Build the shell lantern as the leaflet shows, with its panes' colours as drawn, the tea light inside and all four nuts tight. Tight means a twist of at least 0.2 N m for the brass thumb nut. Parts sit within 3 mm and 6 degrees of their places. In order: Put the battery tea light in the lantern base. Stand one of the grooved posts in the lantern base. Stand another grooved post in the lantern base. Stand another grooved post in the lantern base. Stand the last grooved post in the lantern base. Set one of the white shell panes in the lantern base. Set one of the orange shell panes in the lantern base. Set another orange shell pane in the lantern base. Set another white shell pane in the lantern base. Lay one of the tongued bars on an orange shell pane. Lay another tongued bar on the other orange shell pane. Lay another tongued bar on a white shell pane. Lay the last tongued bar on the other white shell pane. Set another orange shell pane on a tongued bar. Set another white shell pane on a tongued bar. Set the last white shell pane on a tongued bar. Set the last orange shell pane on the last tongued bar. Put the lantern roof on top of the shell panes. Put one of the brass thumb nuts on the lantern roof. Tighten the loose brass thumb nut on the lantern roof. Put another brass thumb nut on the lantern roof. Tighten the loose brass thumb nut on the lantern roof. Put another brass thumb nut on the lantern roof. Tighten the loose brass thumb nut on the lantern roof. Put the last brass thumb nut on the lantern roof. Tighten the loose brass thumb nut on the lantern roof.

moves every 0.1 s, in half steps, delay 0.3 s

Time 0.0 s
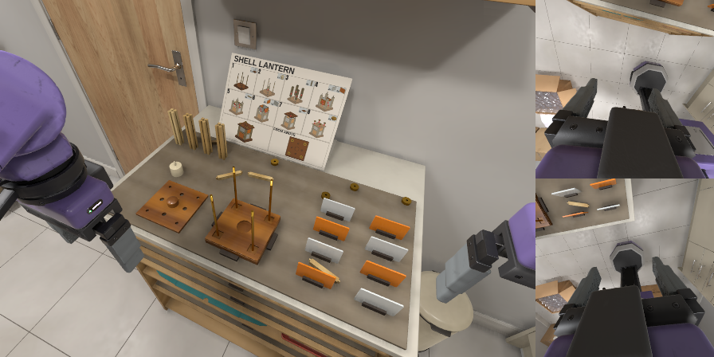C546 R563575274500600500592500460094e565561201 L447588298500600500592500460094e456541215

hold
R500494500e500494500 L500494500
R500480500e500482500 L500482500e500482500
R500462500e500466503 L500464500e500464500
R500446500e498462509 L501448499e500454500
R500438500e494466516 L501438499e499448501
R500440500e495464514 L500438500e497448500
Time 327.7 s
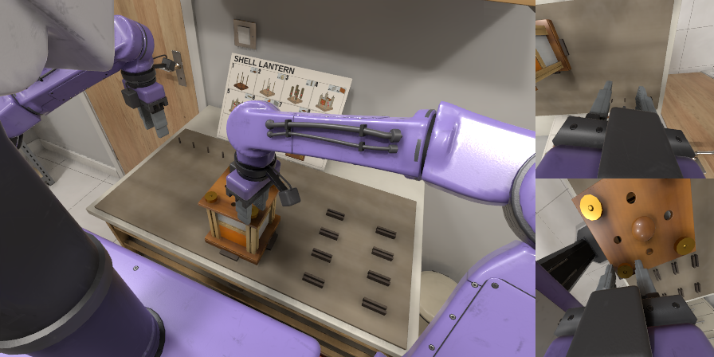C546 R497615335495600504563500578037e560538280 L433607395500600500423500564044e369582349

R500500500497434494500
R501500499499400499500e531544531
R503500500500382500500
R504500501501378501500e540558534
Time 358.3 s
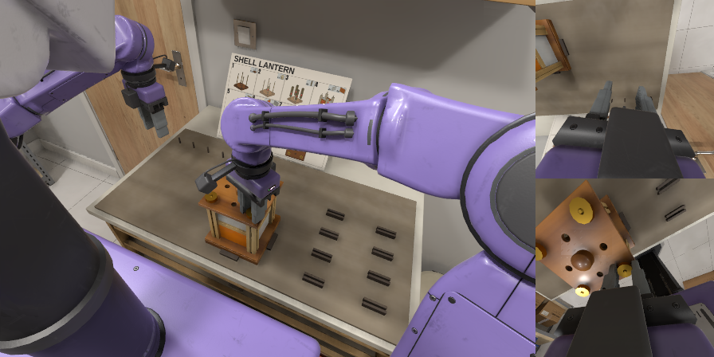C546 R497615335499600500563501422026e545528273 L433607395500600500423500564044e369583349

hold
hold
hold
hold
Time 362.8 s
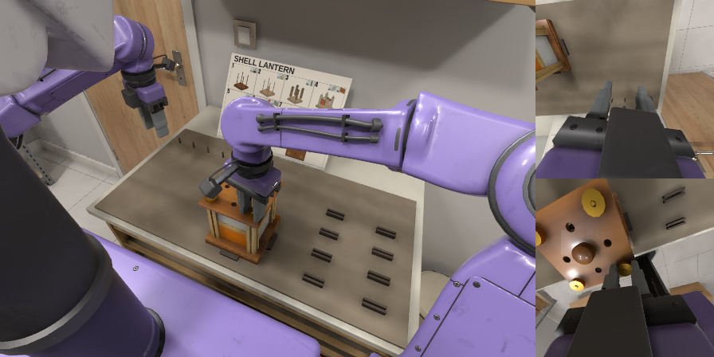C546 R497615335499600500582501442024e555534279 L433607395500600500423500564044e369582349

hold
hold
R501502501500544500500
R501504501500580500500e462472476
R501504501500574500500
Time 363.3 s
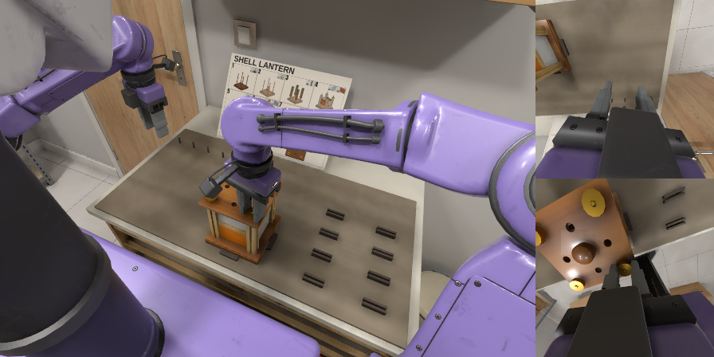C546 R497615335499600500582501442024e555535280 L433607395500600500423500564044e369582349

R501504501500540500500
hold
hold
hold
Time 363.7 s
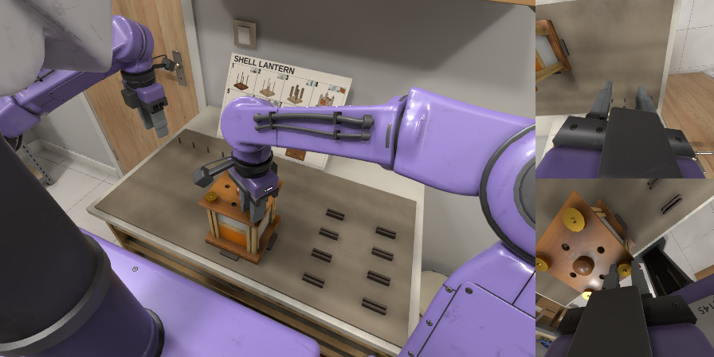C546 R497615335500600500557501418024e551532277 L433607394500600500423500564044e369582349

R500504500500506500520
hold
hold
hold
R500496500
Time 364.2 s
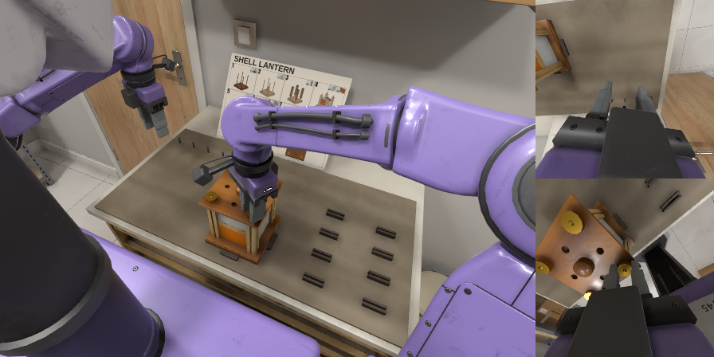C546 R497615335499600500555501416027e550531276 L433607395500600500423500564044e369582349

R499480499
R501460499500500500540
R510436495500500500540
R524422492500500500540e520492464
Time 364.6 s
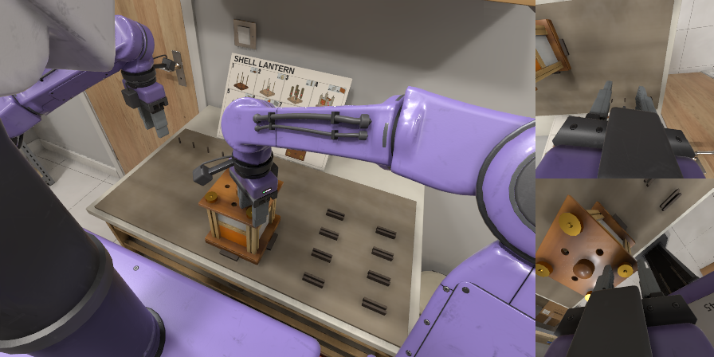C546 R497615335499600500553501415044e550531276 L433607395500600500423500564044e369582349

R554428482500498500514e552504461
R584446473e579518455
R608462468e589526446
R616470465e594538445
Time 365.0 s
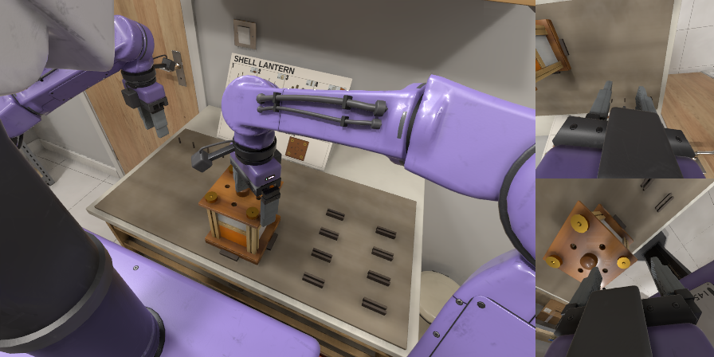C546 R498605334499600500553501415090e551529272 L433607395500600500423500564044e369582349

R616472465e589542443
R606476467e583550451
R582482475e558540463
R554490485e536528476
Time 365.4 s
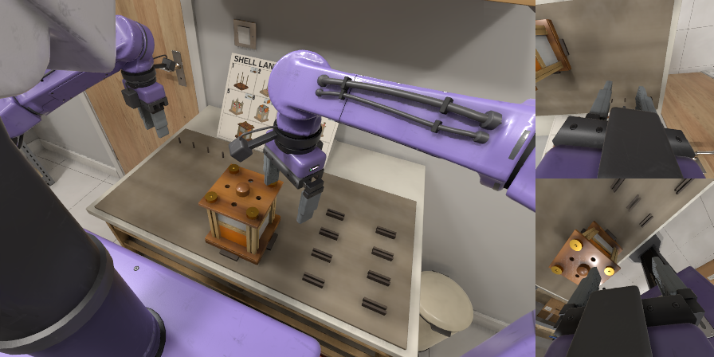C546 R516596329499600501554501416094e567534262 L433607395500600500423500564044e369582349

R528496493
hold
hold
hold
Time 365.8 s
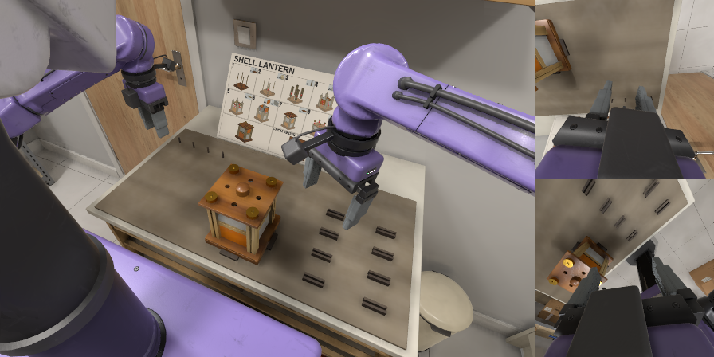C546 R532593324498600501554502416094e579541254 L434607395500600500423500564044e369582349

hold
hold
hold
hold
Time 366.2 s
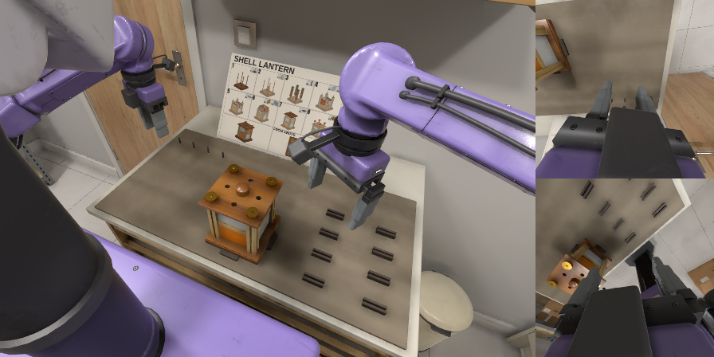C546 R533593324499600500554501416094e579542254 L433607395500600500423500564044e369582349

hold
hold
hold
hold
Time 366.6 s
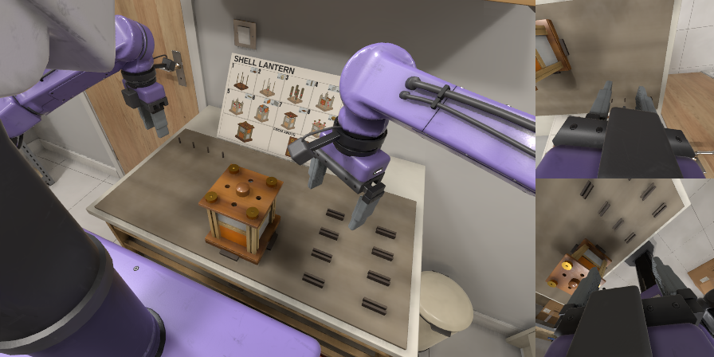C546 R533593324499600500554501416094e579542254 L433607395500600500423500564044e369582349

hold
hold
hold
hold
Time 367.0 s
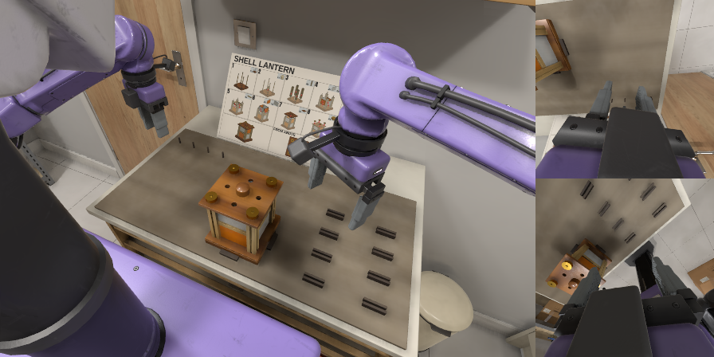C546 R533593324499600500554501416094e579542254 L433607395500600500423500564044e369582349

done
